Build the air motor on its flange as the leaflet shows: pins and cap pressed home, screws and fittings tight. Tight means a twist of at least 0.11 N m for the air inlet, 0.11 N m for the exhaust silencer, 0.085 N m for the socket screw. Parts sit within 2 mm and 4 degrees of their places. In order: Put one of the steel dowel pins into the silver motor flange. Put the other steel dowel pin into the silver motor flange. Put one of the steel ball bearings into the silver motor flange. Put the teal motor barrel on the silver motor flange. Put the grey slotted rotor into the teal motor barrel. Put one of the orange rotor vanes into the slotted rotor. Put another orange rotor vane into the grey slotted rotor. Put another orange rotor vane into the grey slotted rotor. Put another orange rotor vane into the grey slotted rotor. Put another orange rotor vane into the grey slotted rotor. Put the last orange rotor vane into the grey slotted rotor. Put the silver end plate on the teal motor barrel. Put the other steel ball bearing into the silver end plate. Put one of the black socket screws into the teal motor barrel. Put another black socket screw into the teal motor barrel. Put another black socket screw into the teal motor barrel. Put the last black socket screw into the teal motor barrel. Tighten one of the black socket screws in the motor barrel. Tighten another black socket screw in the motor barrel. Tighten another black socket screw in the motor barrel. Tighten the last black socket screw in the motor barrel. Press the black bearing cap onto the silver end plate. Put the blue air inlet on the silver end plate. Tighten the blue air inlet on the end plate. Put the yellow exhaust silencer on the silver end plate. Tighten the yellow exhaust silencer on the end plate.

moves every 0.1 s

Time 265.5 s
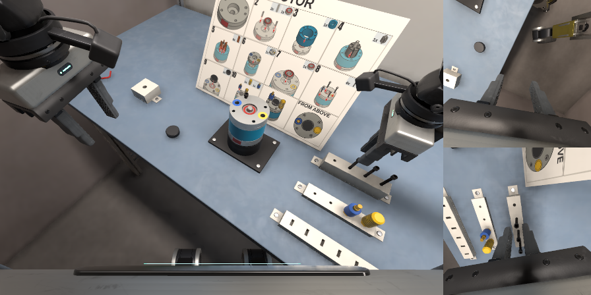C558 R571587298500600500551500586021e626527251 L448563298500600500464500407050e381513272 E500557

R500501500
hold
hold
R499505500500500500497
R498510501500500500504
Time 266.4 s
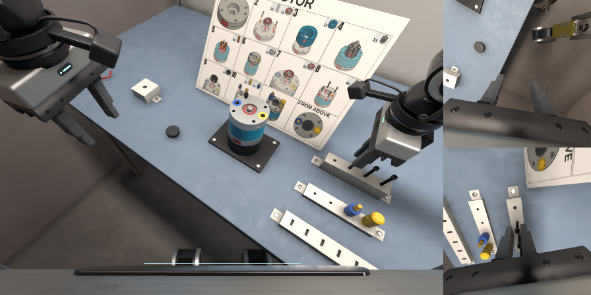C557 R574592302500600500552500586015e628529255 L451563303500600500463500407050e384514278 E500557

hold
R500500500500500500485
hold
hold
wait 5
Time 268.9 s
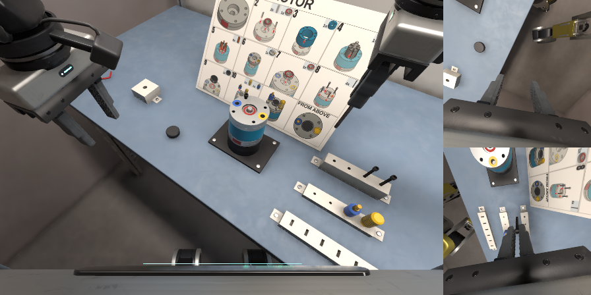C557 R552555309500600500552500586009e617516277 L451564303500600500463500407050e384514278 E500557

R460498513
R460498513e470491530
R461498513
R462497512
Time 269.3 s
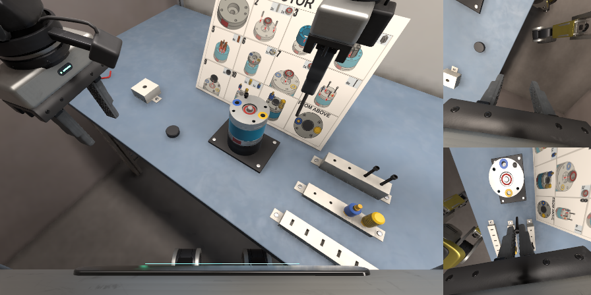C558 R531553311500600500551500586009e601511288 L448563298500600500464500407050e381513272 E500557

R461497512
R461498512
R461498512
R462498512
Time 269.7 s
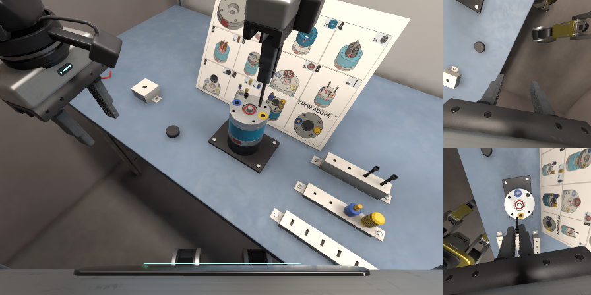C558 R514552316500600499551500586009e585509298 L448563298500600500464500407050e381513272 E500557

R467500511
R473503509
R483510505
R494515502
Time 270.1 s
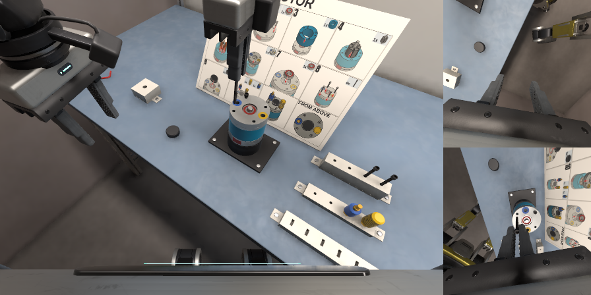C558 R504555319500600500551500586009e574509302 L448563298500600500464500407050e381513272 E500557

R500512501
R501506500
R500503500
hold
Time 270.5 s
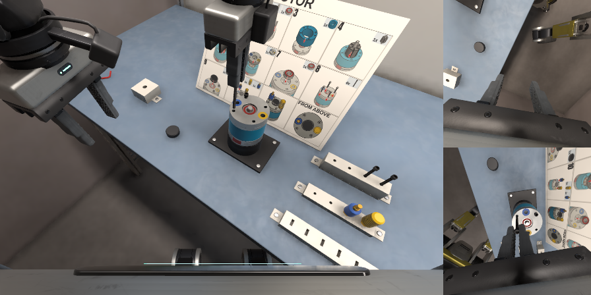C558 R504558320500600500551500586009e574511302 L448563298500600500464500407050e381513272 E500557

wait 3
R499501500
R499503500
R499503500
R500503500
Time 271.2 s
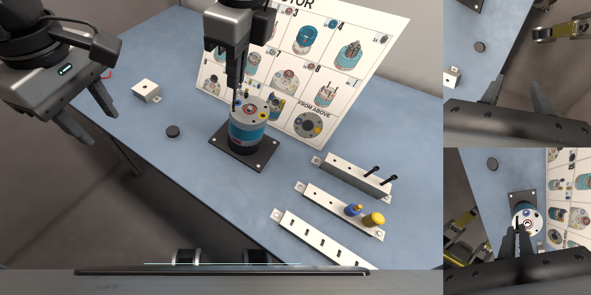C558 R504558320500600500551500586009e574511302 L448563298500600500464500407050e381513272 E500557

R500503500
hold
hold
R500500499
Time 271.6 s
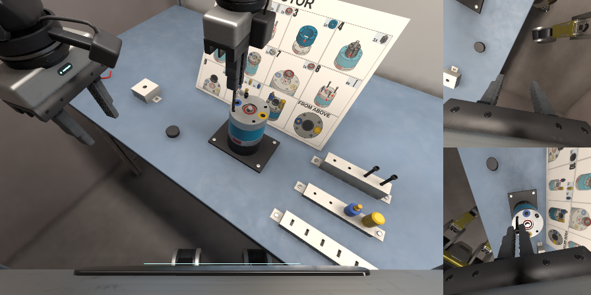C558 R504559320500600500551500586009e574512303 L448563298500600500464500407050e381513272 E500557

hold
R500500500
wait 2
R501500501
hold
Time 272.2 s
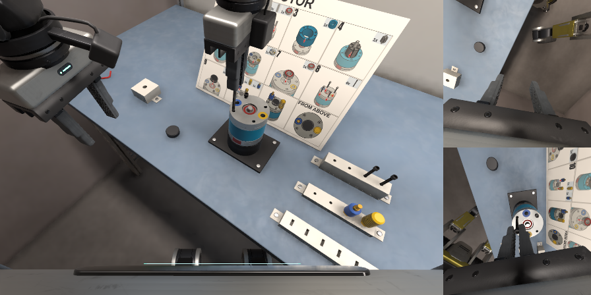C558 R504559320500600500551500586009e574512303 L448563298500600500464500407050e381513272 E500557

hold
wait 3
R500501501
hold
R500502500
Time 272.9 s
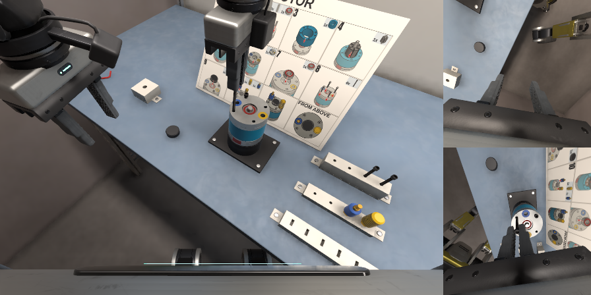C558 R504560320500600500551500586009e574512303 L448563298500600500464500407050e381513272 E500557

hold
R501502500
R501502500
R500503500
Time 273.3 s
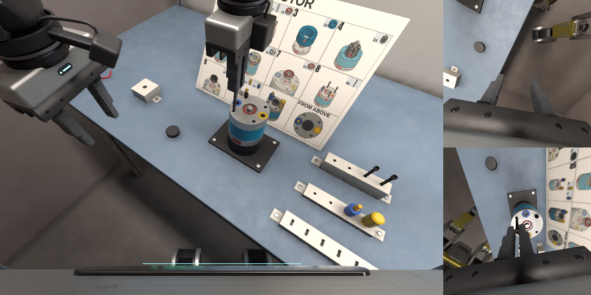C558 R504561320500600500551500586009e574513303 L448563298500600500464500407050e381513272 E500557

R500503500
R499504500
R499506500
R500506500e501499500
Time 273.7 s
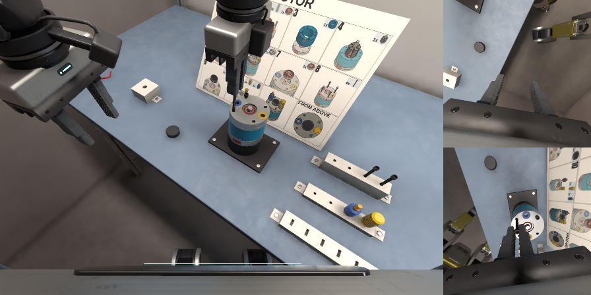C558 R504563320500600500551500586009e574513303 L448563298500600500464500407050e381513272 E500557

R500505500
R500505501
R500506501
R500504500
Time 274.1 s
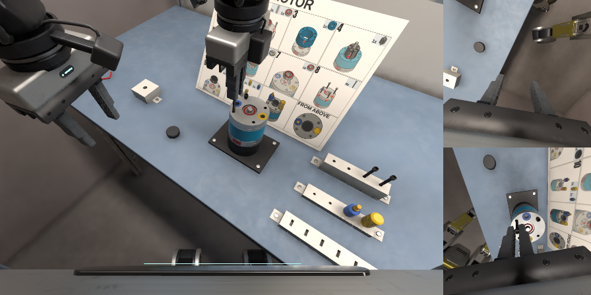C558 R504566320500600500551500586009e574514303 L448564298500600500464500407050e381513272 E500557

R500504500
R500506500
R500506501
R499506501
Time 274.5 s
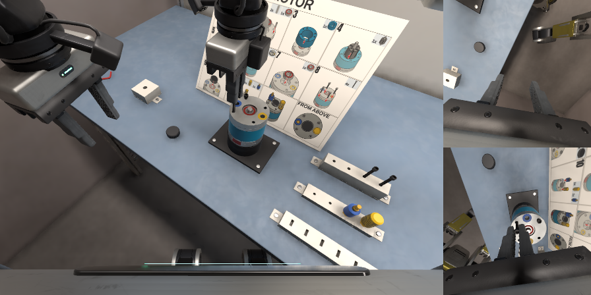C558 R504568320500600500551500586009e574516303 L448564298500600500464500407050e381513272 E500557

R499505500
R500505500
R500505500
R500506500
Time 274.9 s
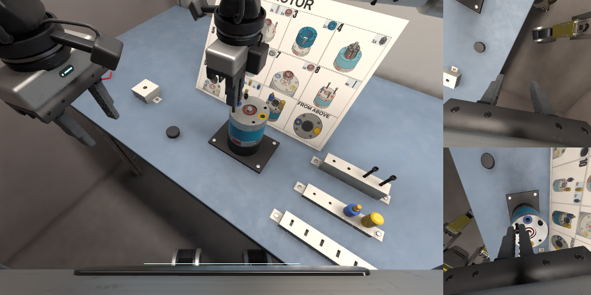C558 R504570320500600500551500586009e574517303 L448564298500600500464500407050e381513272 E500557

R500506500
R500505500
R500505500
R500506501
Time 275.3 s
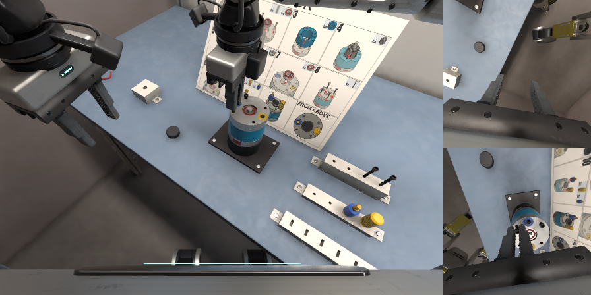C557 R508573325500600500552500586009e577519307 L451564303500600500463500407050e384514278 E500557

R500506501
R500506501
R500505501
R500504500
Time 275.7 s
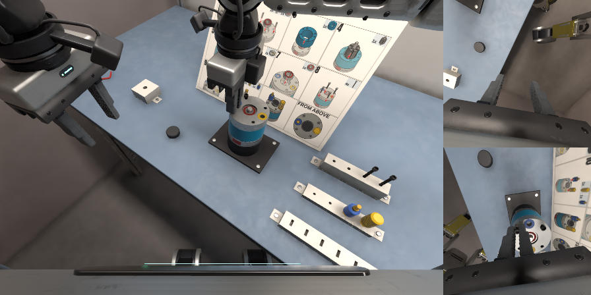C558 R504575320500600500551500586009e574519303 L448564298500600500464500407050e381513272 E500557

hold
R500502501
hold
R500501502
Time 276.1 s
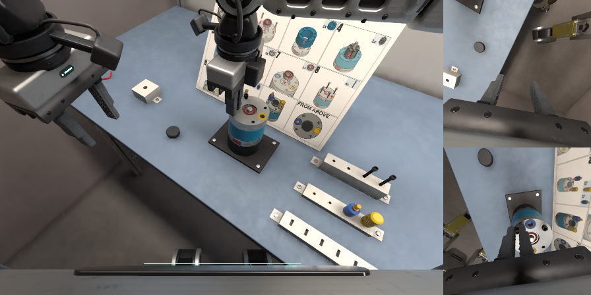C557 R508576325500600499552501586009e577520307 L452564303500600500463500407050e384514278 E500557

R500500502
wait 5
R500500500500500500500
hold
hold
hold
R500500500500500500514
R500500500500500500510
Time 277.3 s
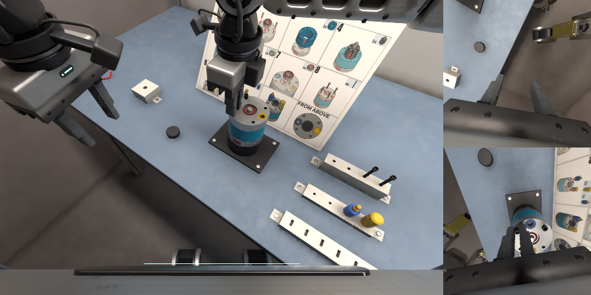C558 R504576320500600499550501586021e574520303 L448564298500600500464500407050e381513272 E500557

hold
hold
R500499501
R500496501
R500490501501500500500
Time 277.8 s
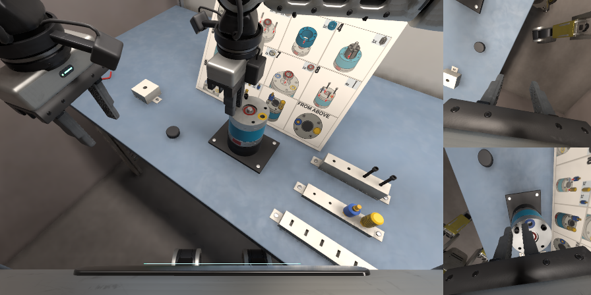C558 R504575320500600499550500586019e574519303 L448564298500600500464500407050e381513272 E500557

R501482501501500500504
R508480498
R520486492
R531493488501501500500
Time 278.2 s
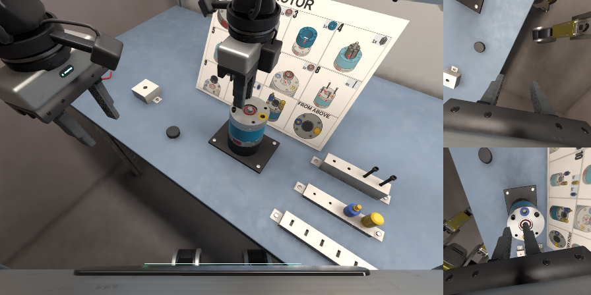C558 R510568318500600501551499586023e578516302 L448564298500600500464500407050e381513272 E500557

R538498485
R541501484
R540503484
R539504484499500500500
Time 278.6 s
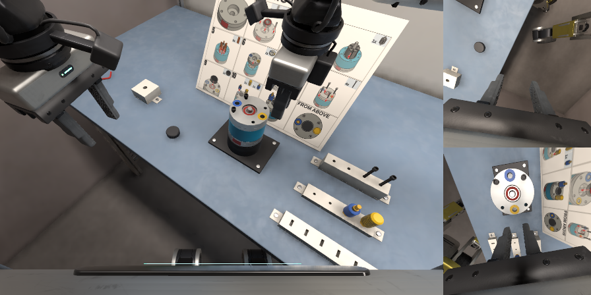C557 R531569316500600502552499585023e598518297 L451564303500600500463500407050e384514278 E500557

R539503484499500500503
R540503484
R541504485500499500495
R541505486
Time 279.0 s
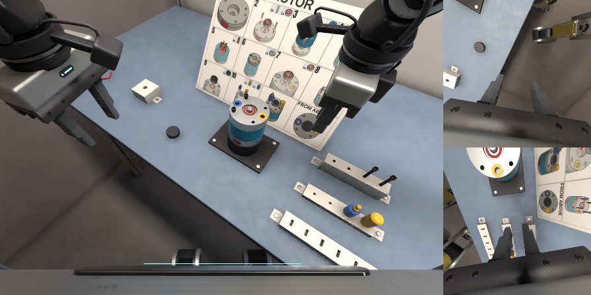C558 R545570304499600501551499586021e611520279 L448564298500600500464500407050e381513272 E500557

R540505486
R539505485
R540505483
R540506483
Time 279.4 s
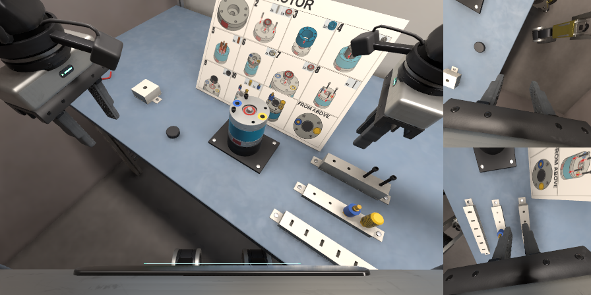C558 R563572298499600501551499586021e623523260 L448564298500600500464500407050e381513272 E500557

R540507484
R537512486
R527522491
R516529497
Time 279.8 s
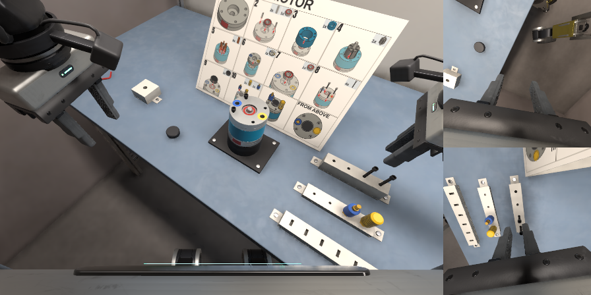C557 R580580296499600501552499586021e630525244 L451564303500600500463500407050e384514278 E500557

R507528502
R502523503
R501516502
R501508501
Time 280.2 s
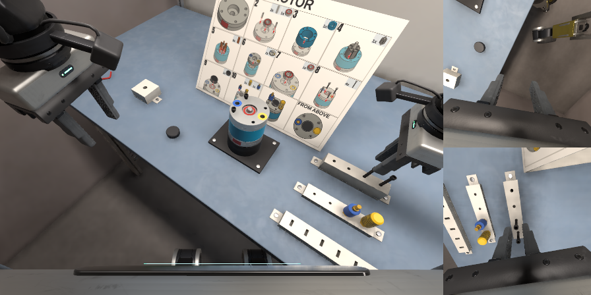C558 R578588293499600501551500586021e628526241 L448564298500600500464500407050e381513272 E500557

R500503499
R500501500
hold
hold
R500503499499501499497
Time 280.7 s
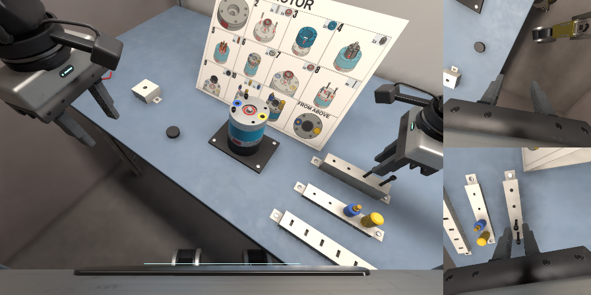C558 R578589293499600501551499586021e628526240 L448564298500600500464500407050e381513272 E500557

R500506499499501499494
R501507499
R501505500
hold
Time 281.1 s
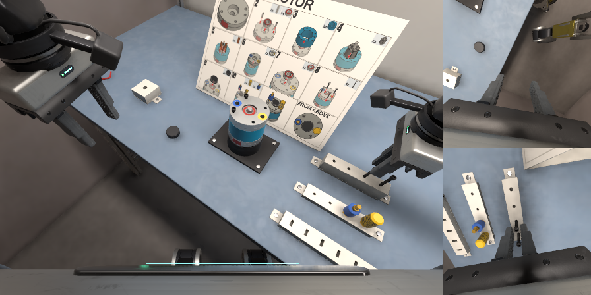C558 R579591293500600500551500586015e628527241 L448564298500600500464500407050e381513272 E500557

R500501500
R500500500500500500485
hold
R500500500
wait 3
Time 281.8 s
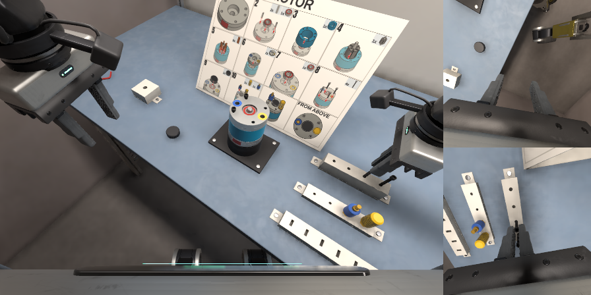C558 R578592293500600500551500586009e628527241 L448564298500600500464500407050e381513272 E500557

R500497500
R499494500
R499490500
R500485500
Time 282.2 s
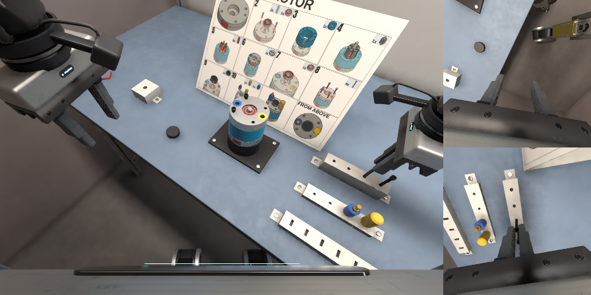C558 R578588293500600500551500586009e628526241 L448564298500600500464500407050e381513272 E500557

R501479499
R501474500
R500469501
R499465502
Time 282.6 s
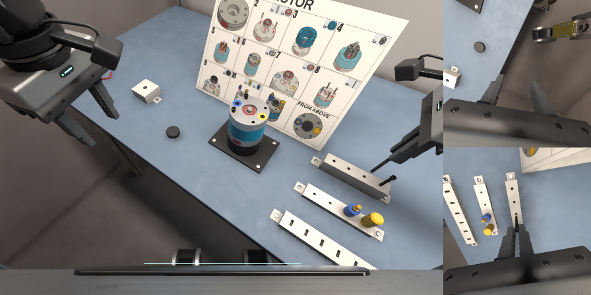C557 R582576297500600500553500585009e630526243 L451564303500600500463500407050e384514278 E500557

R498463503
R496462505
R488464509e496489523 Le500501500
R480468512
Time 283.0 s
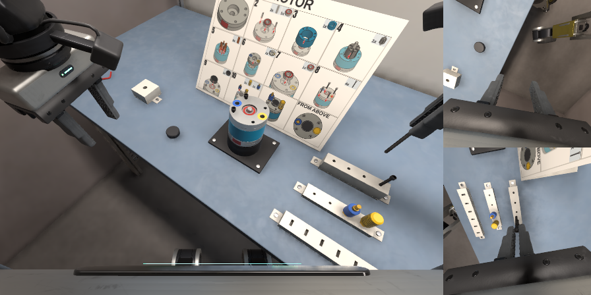C557 R578560300500600500553500585009e629523249 L451564303500600500463500407050e384514278 E500557

R474477514
R469487515
R466493517
R465496517
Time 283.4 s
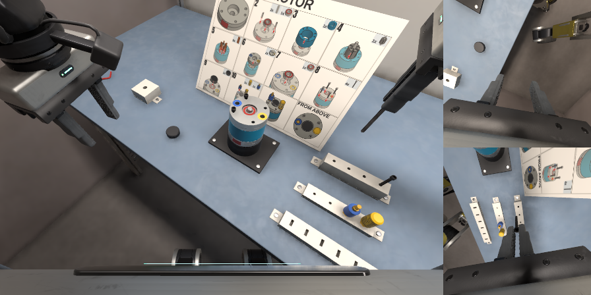C557 R564555307501600500553500585009e624517266 L451564303500600500463500407050e384514278 E500557

R465498516
R465498516
R465498517e475490531
R465498519
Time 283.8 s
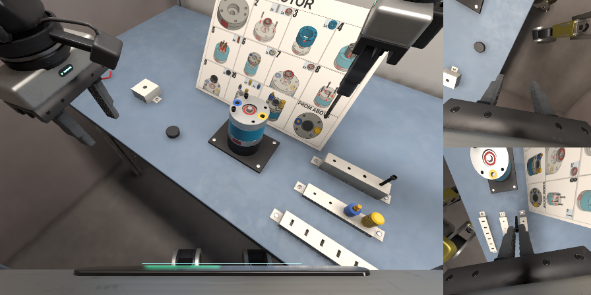C557 R549553314501600500553500585009e614513282 L451564303500600500463500407050e384514278 E500557

R465497519
R465498518
R466498517
R467497516
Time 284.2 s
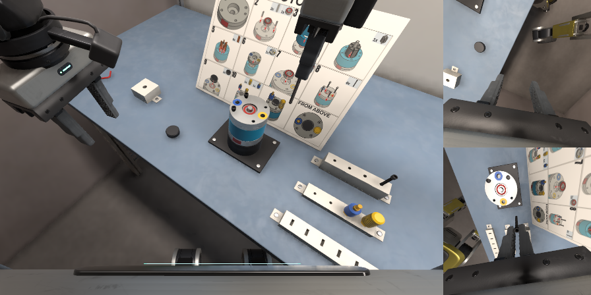C558 R530551318501600500551500586009e597510290 L448563298500600500464500407050e381513272 E500557

R470501514
R475506511
R486511507
R496513503
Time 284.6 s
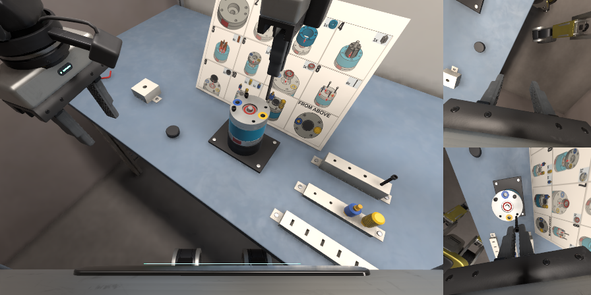C558 R521554322501600500551500586009e588510296 L448563298500600500464500407050e381513272 E500557

R500511500
R501507499
hold
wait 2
R500501501
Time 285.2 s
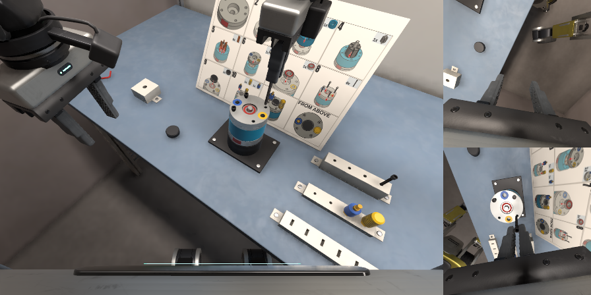C558 R522557322500600500551500586009e588512297 L448563298500600500464500407050e381513272 E500557

R500503501
R501503501
R501503501
R501503500
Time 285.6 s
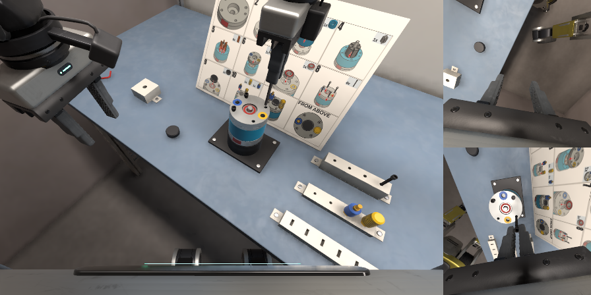C558 R522558323500600500551500586009e589512297 L448563298500600500464500407050e381513272 E500557

R501503500
hold
hold
R500500500
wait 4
R501500499
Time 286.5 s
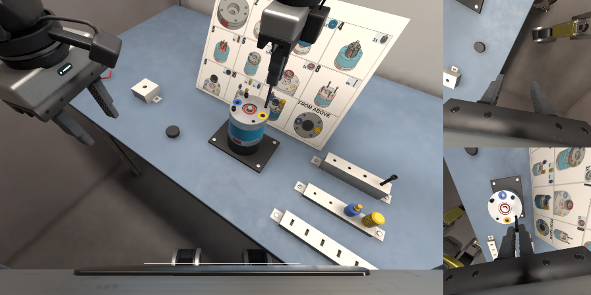C558 R522559323500600500551500586009e589513296 L448563298500600500464500407050e381513272 E500557

hold
R500500500
hold
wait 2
R499500500
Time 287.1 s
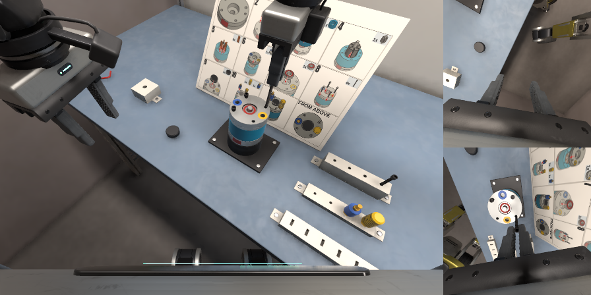C558 R522559323500600500551500586009e589513296 L448563298500600500464500407050e381513272 E500557

hold
R499500500
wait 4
R500501500
R500502500
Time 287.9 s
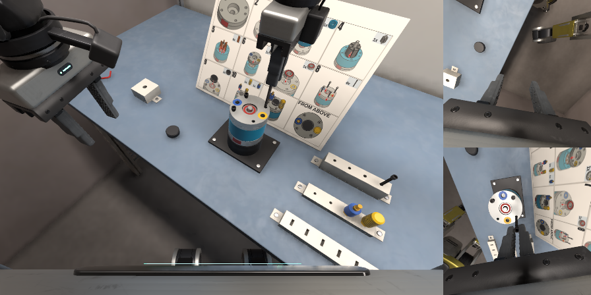C558 R522559323500600500551500586009e589513297 L448563298500600500464500407050e381513272 E500557

R500502500
R500502500
R500502500
R500502500
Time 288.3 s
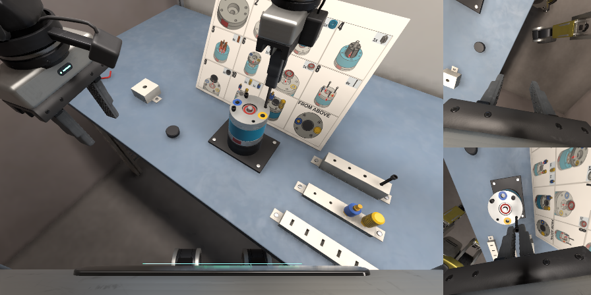C558 R522560322500600500551500586009e589513297 L448563298500600500464500407050e381513272 E500557

R500503500
R500504500
R500504500
R500505500
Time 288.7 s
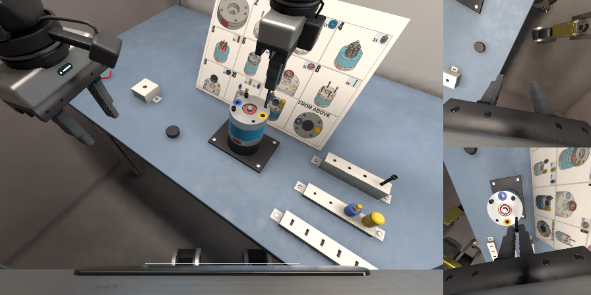C558 R522562323500600500551500586009e589514297 L448563298500600500464500407050e381513272 E500557

R499506500
R500506500
R500505500
R500505500
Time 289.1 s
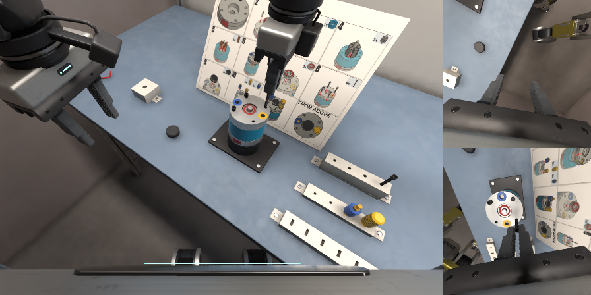C558 R522564323500600500551500586009e589515297 L448563298500600500464500407050e381513272 E500557

R500506501
R500506501e501499500
R500505500
R500505500
